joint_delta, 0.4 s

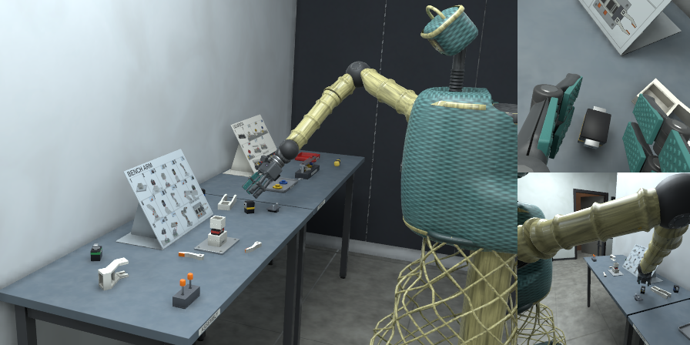R joints 117 40 35 111 31 11 78, 804 -135 100, 53 49 -69, 68 -73 0, 53. Torso joints 661. Base. Camera 97 2040 764, 29 -92 -25, -95 -31 3

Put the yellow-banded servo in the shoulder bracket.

R438500537472474514495500 B500500500
